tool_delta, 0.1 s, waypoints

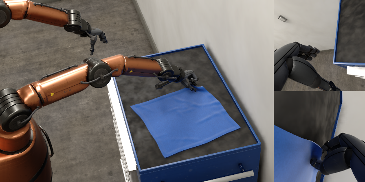R 123 1267 1482, 55 81 -22, 34 3 94, 0, tips 13 33 102, 14 48 103, 5 37 56, -9 34 51. L -274 1103 1612, 0 100 0, -55 0 -84, 81, tips 13 10 103, 18 -89 104, 3 -89 105, -11 -90 102. Camera 2238, -6 65 76, 100 10 0

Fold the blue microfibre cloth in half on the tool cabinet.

R502491505501501500500t502510496i502488497m500501497r500501497 L501500500
